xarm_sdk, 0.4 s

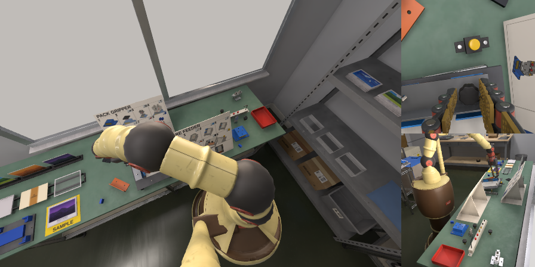R 375 575 132, 20 5 -98, 97 15 20, 32. Base. Camera 40 190 955, 47 -7 -88, -13 -99 1
arm.set_servo_cartesian([374.6, 575.4, 132.1, 168.2, -1.2, 99.4])
arm.set_gripper_position(206)
base.move(0.0, 0.0, 0.0)

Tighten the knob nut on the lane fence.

arm.set_servo_cartesian([375.2, 574.5, 133.5, 168.3, -1.3, 100.6])
arm.set_gripper_position(245)
base.move(0.1, -0.1, 0.0)
